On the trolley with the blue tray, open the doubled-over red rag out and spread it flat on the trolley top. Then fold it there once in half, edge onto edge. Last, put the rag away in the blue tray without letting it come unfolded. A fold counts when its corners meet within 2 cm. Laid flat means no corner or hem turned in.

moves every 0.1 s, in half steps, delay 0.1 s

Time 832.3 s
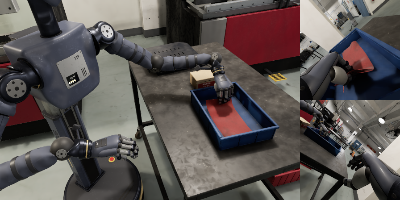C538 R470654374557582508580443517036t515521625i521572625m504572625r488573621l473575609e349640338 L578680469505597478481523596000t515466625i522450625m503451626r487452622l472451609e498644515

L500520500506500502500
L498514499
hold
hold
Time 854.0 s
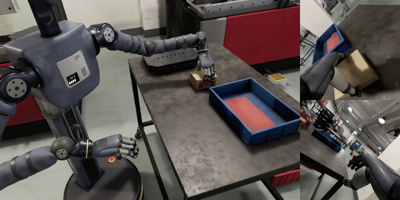C538 R471655374557582508580443517036t515521625i521572625m504572625r488573621l473575609e349640338 L566674526500600500478500597096t515510623i521393623m504399625r488397622l472398604e486634545

L440470466t497470504i500525506m500506501
L423480455
L418486451
L415492448t499468504i499525505m500503500l500502501
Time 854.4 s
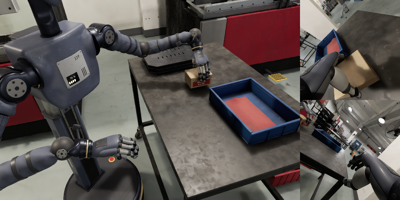C538 R471654374557582508580443517036t515521625i521572625m504572625r488573621l473575609e349640338 L553669518501600500478500598096t513514622i522393624m504400626r488397622l472399604e473641550

L419494443
L430496432
L444496423499500502500
L465496414
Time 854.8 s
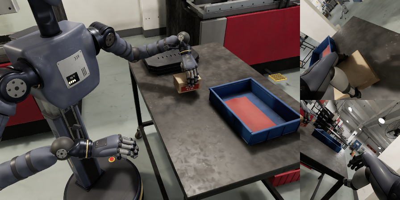C538 R470654374557582508580443517036t515521625i521572625m504572625r488573621l473575609e349640338 L537668505501600500478500598096t514512623i521394624m504400626r488397622l472399604e463647549

L483498406t500470504m499505500l499503501
L499498403
L508498402
L512498402e546514453
